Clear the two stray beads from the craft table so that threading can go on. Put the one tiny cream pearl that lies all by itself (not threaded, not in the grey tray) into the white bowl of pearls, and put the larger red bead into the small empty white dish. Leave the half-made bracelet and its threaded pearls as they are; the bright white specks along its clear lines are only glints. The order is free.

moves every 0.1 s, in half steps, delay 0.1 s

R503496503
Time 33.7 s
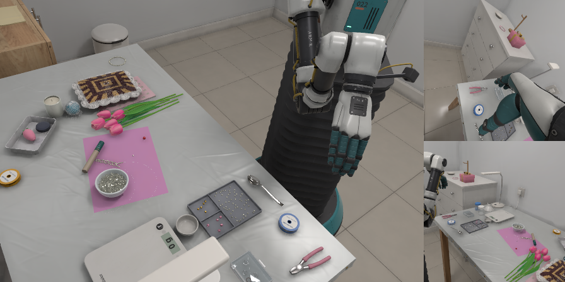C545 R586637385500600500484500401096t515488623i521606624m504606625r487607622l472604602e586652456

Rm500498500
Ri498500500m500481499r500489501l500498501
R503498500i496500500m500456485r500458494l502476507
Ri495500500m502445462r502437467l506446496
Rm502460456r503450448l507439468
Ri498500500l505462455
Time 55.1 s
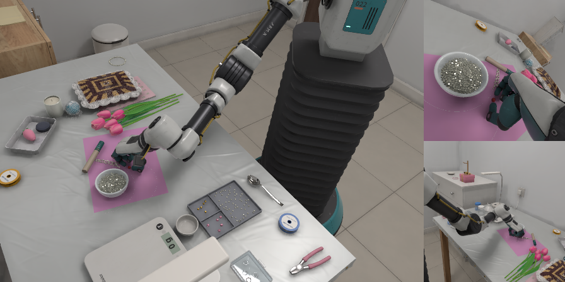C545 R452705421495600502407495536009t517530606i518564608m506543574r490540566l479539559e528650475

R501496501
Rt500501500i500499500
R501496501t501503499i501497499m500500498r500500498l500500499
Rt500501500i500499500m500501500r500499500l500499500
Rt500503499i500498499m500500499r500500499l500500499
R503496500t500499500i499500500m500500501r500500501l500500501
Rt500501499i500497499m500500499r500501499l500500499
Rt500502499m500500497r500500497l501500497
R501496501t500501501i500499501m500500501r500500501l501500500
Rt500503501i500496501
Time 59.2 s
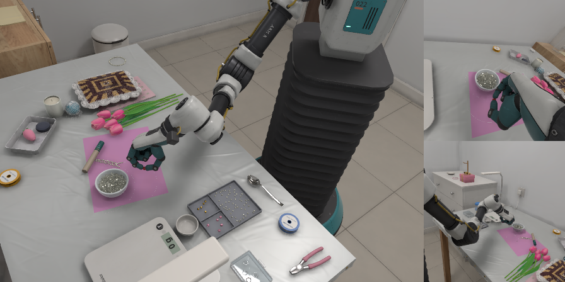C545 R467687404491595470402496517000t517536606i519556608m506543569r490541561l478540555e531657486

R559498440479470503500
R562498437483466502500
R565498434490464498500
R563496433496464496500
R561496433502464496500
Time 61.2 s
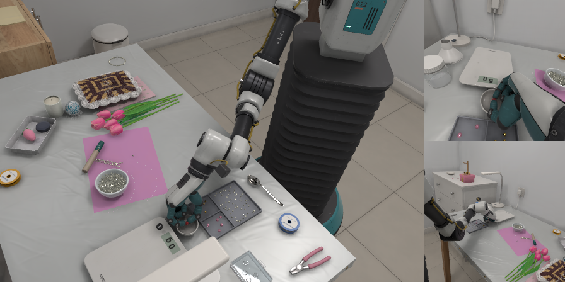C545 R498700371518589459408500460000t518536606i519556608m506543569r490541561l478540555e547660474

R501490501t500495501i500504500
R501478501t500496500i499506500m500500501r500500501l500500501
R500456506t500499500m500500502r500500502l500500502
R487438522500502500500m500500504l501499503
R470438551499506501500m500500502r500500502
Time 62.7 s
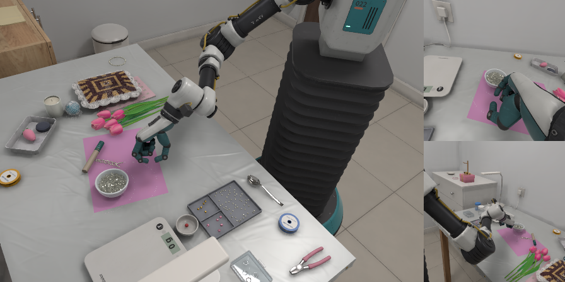C545 R469687414505588454403494478005t517533606i518562608m506543574r490540566l479539559e513646520

R441500590522510504500
R452510575530510503500
R463524554531508505500
R477536534530508503500
R489542518524506503500
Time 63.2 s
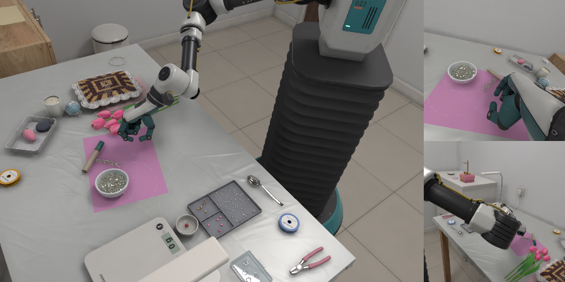C545 R455690435499595470401494485005t517533606i518562608m506543574r490540566l479539559e500623529

R500540506517504501500
R503528500513502502500
hold
R501500499
hold
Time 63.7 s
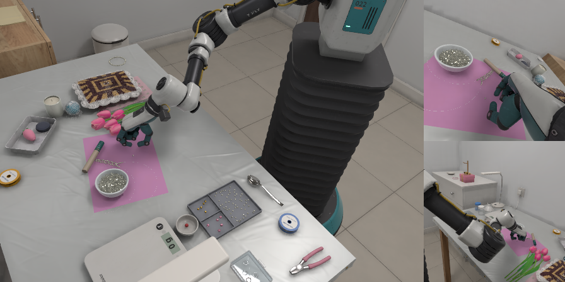C545 R454698437497599484401495487005t517533606i518562608m506543574r490540566l479539559e509640524

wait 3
R503498500
hold
hold
R501496499
hold
hold
R500502497506500500500
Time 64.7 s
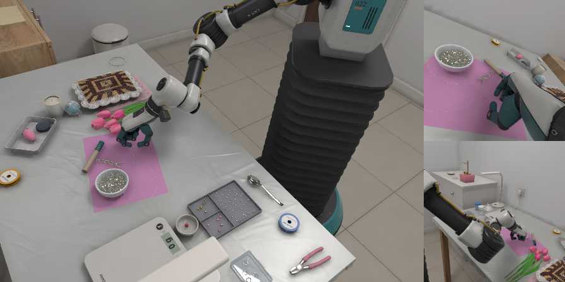C545 R453698437497599484401495487005t517533606i518562608m506543574r490540566l479539559e509640524

R498508491510502502500
R495512486514502501500
R495514483515502502500
R497516484515500502500
R499518487514500504500
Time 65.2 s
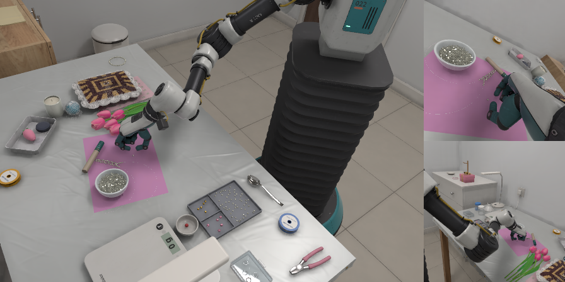C545 R452701435496600492401495488005t517533606i518562608m506543574r490540566l479539559e514647516

R500516492510500502500
R502512496
R501506499
hold
hold
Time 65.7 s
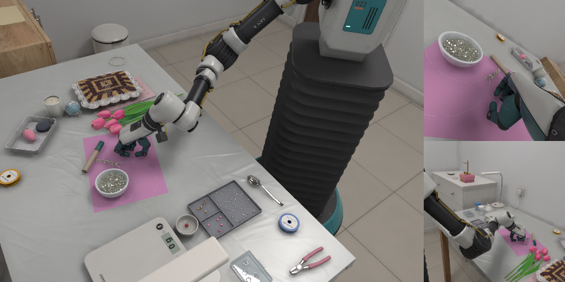C545 R452705433495600499401495488005t517533606i518562608m506543574r490540566l479539559e518652508

hold
R501496501
R500496503
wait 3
Rt500504500i501495500
hold
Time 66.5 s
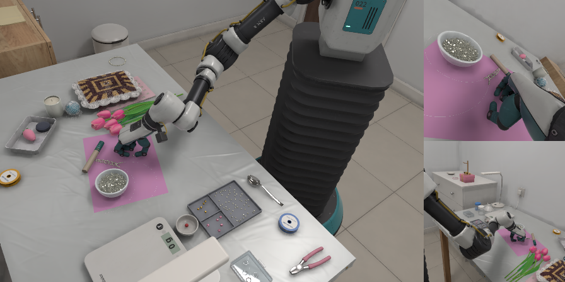C545 R452705433495600499401495488005t517533606i518562608m506543574r490540566l479539559e518652508

Rt500504500i500495500
Ri500495500
Ri500495500
Rt500501500i501495500
Rt500502500
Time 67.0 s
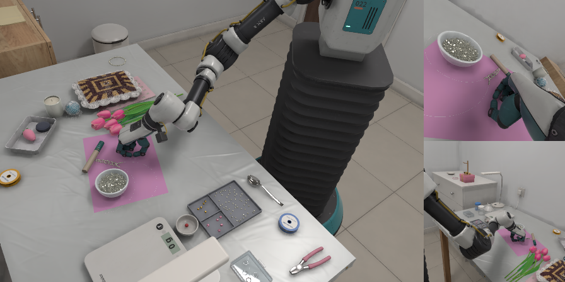C545 R452705433495600499401495488000t517537606i519554608m507543574r490540566l479539559e518652508

Rt500504500i500498500
Rt500499500
Rt500501498i500497498m500500499r500500499l500500499
Rm500500497r500500498l500500498
Rt501503498r500500497l501500497
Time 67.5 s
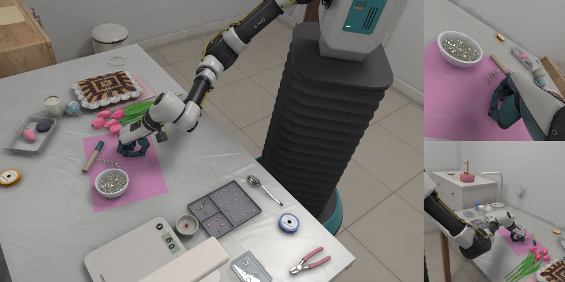C545 R452705433495600499401495488000t517537606i519552608m507543574r490540565l479539559e518652508

Rm500500497r500500497
Rm500500497l500501498
Rt500503499r500501498
hold
R503492500
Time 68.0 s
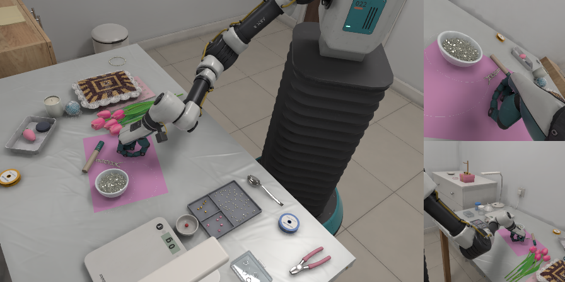C545 R452705433495600499401495488000t518537606i519552608m507543569r490541561l479540556e518652508

R501486499
R501478499
R501472499
R501470499
R500472500
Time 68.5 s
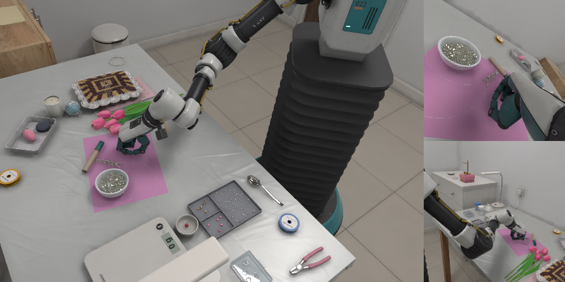C545 R452702433495600499401495488000t517537606i519552608m507543569r490541561l478540555e517651509

R503480500
R503488500
hold
hold
hold
R500478500494500500500
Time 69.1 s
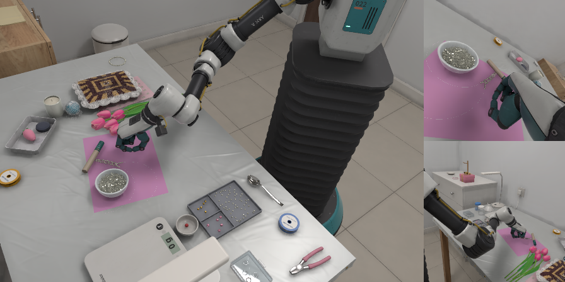C545 R452699433495600499401495488000t517537606i519552608m507543569r490541561l478540555e515649510

R499462496489500499500
R497448487479500500500
R496448477472502498500
R492454464466502498500
R490468455465502497500
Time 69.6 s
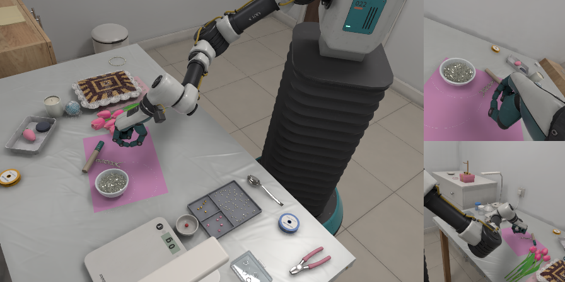C545 R450690429495599484401494489000t517537606i519552608m507543569r490541561l478540555e510643515

R488484447463500498500
R485492438463502498500
R482498425466502495500
R479500417472504493500
R479506417482506492500
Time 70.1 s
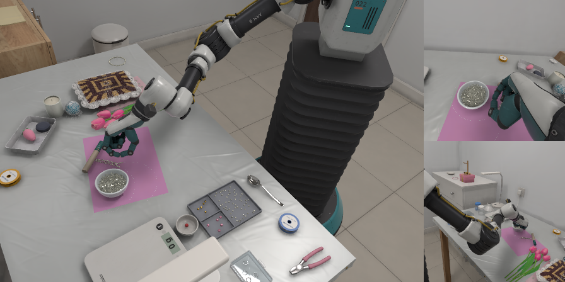C545 R446687413499590456400495492000t517537606i519552608m507543569r490541561l478540555e511645509

R483516427495506491500
R489530448
R496538471503502497500
R502536490
R504524499
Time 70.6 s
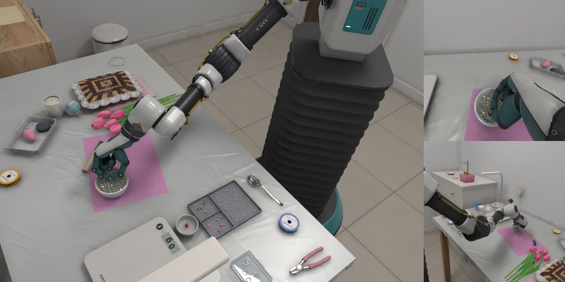C545 R443694399502588453400500496000t517538606i519552608m507543569r490541561l478540555e518648487

hold
R503502503
hold
hold
hold
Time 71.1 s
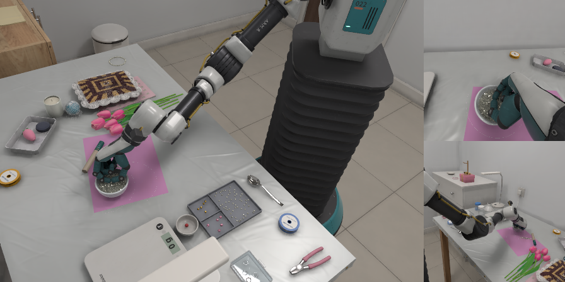C545 R443696399502588453400500496000t517537606i519552608m507543569r490541561l478540555e520648485

hold
hold
R503496503
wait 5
R501492501t500502499i500499499
R501490501t499500500i500499500
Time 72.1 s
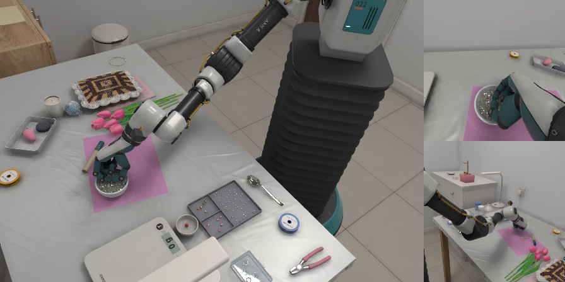C545 R443697399502588453400500496000t517537606i519552608m507543569r490541561l478540555e520649485

R503490503t500498500i500502500
R503486503t500495501i499505500
R503464503t500490500i498513500m500500501r500500501l500500501
R504438504t500489499i498515500m500500502r500500502l500500502
R515414514499500501500t500491500i499513500r500499503l501499503
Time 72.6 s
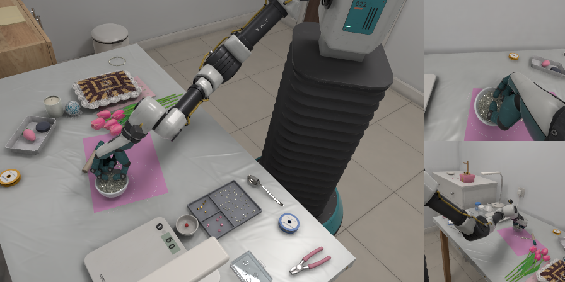C545 R443692399502588453400500496007t517530607i518561608m507543569r491541562l478540556e519648486

R530404524497500503500t500495500i499507500m500500504r500499503
R541404534495500507500l500500502
R549416540495498507500r499500502l500500501
R547434538494498505500
R541444534496498504500
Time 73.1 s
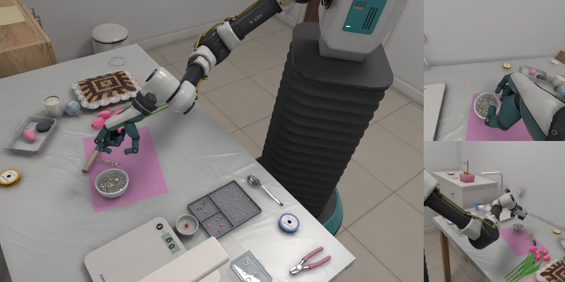C545 R451672406498587450400495496018t517524606i517570608m507543574r490540565l479539559e511644503

R533456525497500503500
R523466517497500503500
R514482509
R507492505
hold
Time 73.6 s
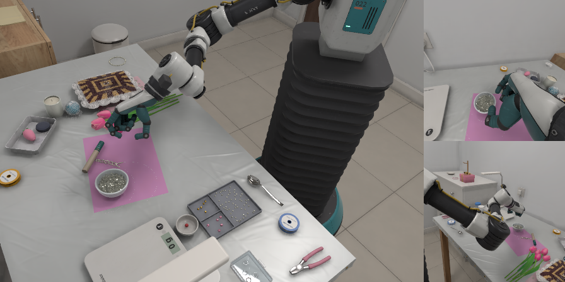C545 R456664411496585448400493496018t517524606i517570608m507543574r490540566l479539559e503634515

hold
hold
hold
hold
hold
